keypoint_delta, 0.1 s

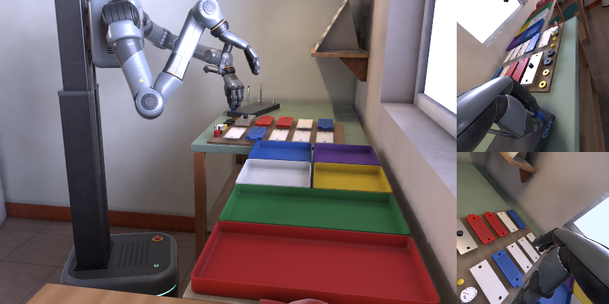R 30 156 1525, 0 100 0, 99 0 13, 96, tips 17 -13 122, 29 106 124, 6 107 125, -18 107 121. L 20 346 1935, 4 100 -1, -49 3 87, 14, tips 18 -31 124, 25 -62 124, 6 -61 125, -14 -42 56. Base. Camera 1198, 0 28 96, 100 0 0

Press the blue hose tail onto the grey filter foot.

R500500500 L501496500506500487493501510t500494498i500503499m500505498r500500500 B500500500
